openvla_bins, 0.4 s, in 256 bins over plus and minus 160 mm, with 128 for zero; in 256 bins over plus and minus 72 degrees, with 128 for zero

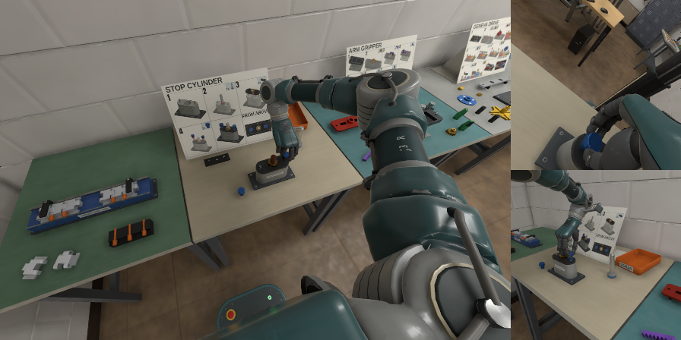R 114 -61 710, 0 57 82, 39 75 -53, 18, tips 14 31 124, 24 63 125, 6 65 126, -10 43 56, -22 42 51. Base. Head -20 55. Camera 672, 0 -57 -82

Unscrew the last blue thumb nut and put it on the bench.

128 124 122 127 118 114 8 129 129 128 128 128 128 128 128 128 128 128 128 128 128 128 128 128 128 128 128
